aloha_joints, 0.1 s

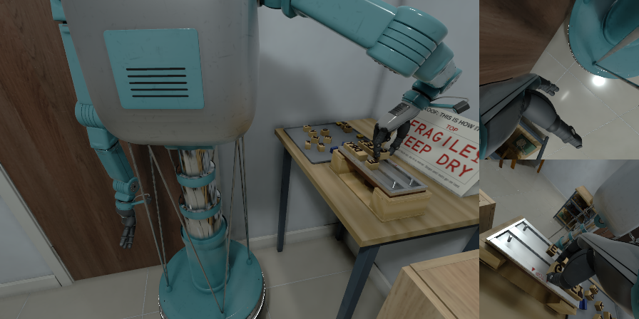R joints -61 40 53 89 89 -102 -148, -13 -548 910, 0 0 -100, -27 96 -1, 13, tips 16 27 124, 15 65 125, 7 45 63. L joints -10 5 -9 24 -6 -32 28, -74 279 542, -82 -3 -57, -54 -29 79, 96, tips 15 12 123, 21 -106 124, 4 -106 125. Torso joints 418. Base. Camera -648 -204 1268, 85 8 -52, 8 -100 -3
[-0.170, 0.080, -0.154, 0.425, -0.107, -0.551, 0.491, 1.00, 0.015, 0.012, 0.123, 0.021, -0.106, 0.124, 0.004, -0.106, 0.125, -1.056, 0.692, 0.924, 1.546, 1.550, -1.787, -2.590, 0.13, 0.016, 0.027, 0.124, 0.015, 0.065, 0.125, 0.007, 0.045, 0.063, 0.418, 0.000, 0.000, 0.000]

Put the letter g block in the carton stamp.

[-0.170, 0.080, -0.154, 0.425, -0.107, -0.551, 0.491, 1.00, 0.015, 0.012, 0.123, 0.021, -0.106, 0.124, 0.004, -0.106, 0.125, -1.052, 0.697, 0.913, 1.544, 1.543, -1.785, -2.601, 0.00, 0.017, 0.041, 0.120, 0.017, 0.052, 0.121, 0.007, 0.045, 0.062, 0.417, 0.000, 0.000, 0.000]
